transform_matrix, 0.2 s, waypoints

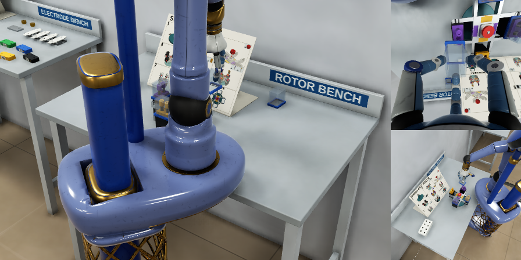R 236 290 235, 4 6 -100, 3 100 6, 42, tips 0 -30 146, 25 15 146, -24 14 146. Base. Camera -309 -1078 943, 28 80 -53, 94 -34 -1
matrix: -0.999 0.027 0.042 0.236 0.030 0.998 0.063 0.290 -0.041 0.064 -0.997 0.235; gripper: 0.042; thumb: 0.000 -0.030 0.146; index: 0.025 0.015 0.146; middle: -0.024 0.014 0.146
base: 0.000 0.000 0.000

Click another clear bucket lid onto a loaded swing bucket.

matrix: -0.998 -0.066 0.022 0.201 -0.064 0.996 0.065 0.286 -0.026 0.064 -0.998 0.220; gripper: 0.027; thumb: 0.000 -0.015 0.140; index: 0.005 0.002 0.137; middle: -0.005 0.004 0.137
base: -0.001 0.000 0.001
